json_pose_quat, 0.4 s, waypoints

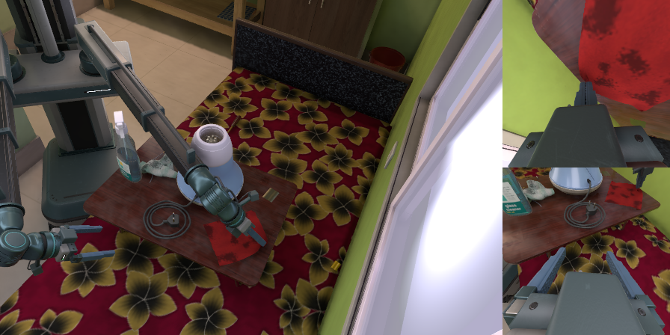R 842 124 288, -24 75 -62, 96 30 -1, 80. L 938 568 246, 24 56 -79, -86 -25 -44, 0. Camera 1436 264 1245, -60 28 -75, 31 94 10
{"right": {"position": [0.842, 0.124, 0.288], "rotation": [0.353, -0.536, -0.723, -0.256], "gripper": 0.080}, "left": {"position": [0.938, 0.568, 0.246], "rotation": [0.316, -0.789, 0.524, 0.059], "gripper": 0.000}}

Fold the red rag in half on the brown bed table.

{"left": {"position": [0.946, 0.584, 0.262], "rotation": [0.357, -0.729, 0.576, 0.094]}}
